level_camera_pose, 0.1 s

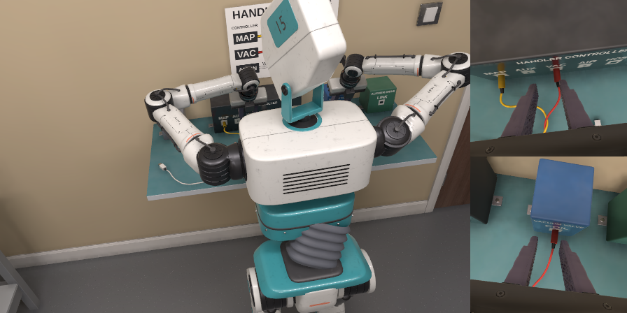R 331 885 1309, -4 90 44, 100 0 10, 36. L -27 882 1266, -6 90 44, 99 0 13, 36. Base. Camera 1823, -6 65 76, 100 9 0
R583721577496590544600500510036 L493720567494590544599500513036 B500500500

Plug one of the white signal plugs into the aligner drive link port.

R575717571495589545599501510036 L483717560490589544598500521036
